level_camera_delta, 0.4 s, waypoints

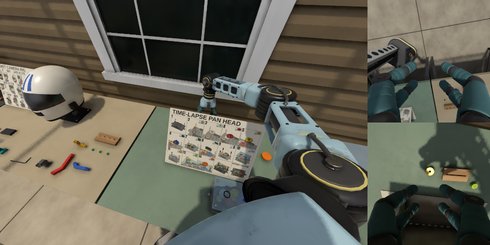R 130 555 542, -2 99 -13, 99 0 -11, 35, tips 18 -26 131, 19 26 131, -19 25 131, -19 -25 131. L -500 304 -156, 0 100 0, -91 0 42, 40, tips 19 28 131, 19 -28 131, -19 -28 131, -19 27 131. Base. Head -30 48. Camera 676, 0 74 67, 100 0 0

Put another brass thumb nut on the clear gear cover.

R501601497501500499501i500500500m500500500r500499500 L500500500500500500501t500500500i500500500m500500500r500501500 B500500500
